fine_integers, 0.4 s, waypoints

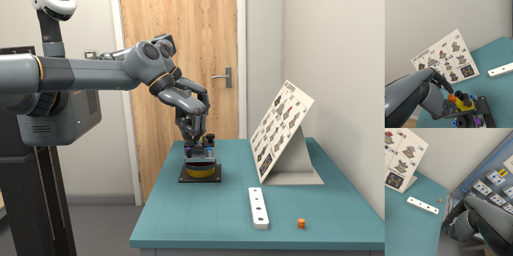R 509 -286 220, 0 -1 -100, 96 -27 0, 0, tips 14 42 122, 24 51 125, 6 44 68, -13 41 61. L 501 -11 211, 6 -2 -100, -94 -34 -5, 10, tips 16 -27 124, 25 -65 125, 6 -43 71, -13 -40 62. Base. Camera 584 -1019 467, -10 95 -28, 99 8 -6
50917,-28610,21960,25006,18942,-67,0,1394,4207,12163,2381,5090,12454,560,4404,6839,-1332,4114,6060,50145,-1150,21063,-25521,17997,-960,1010,1633,-2730,12350,2511,-6477,12519,560,-4302,7052,-1321,-4037,6220,0,0,0

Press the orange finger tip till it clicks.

50920,-28612,21953,25010,18942,-38,0,1499,4332,12121,2383,5008,12457,560,4403,6849,-1342,4135,6019,50169,-1183,22594,-25519,17998,-962,1036,1636,-2759,12352,2465,-6496,12518,560,-4351,7425,-1321,-4037,6620,0,0,-2
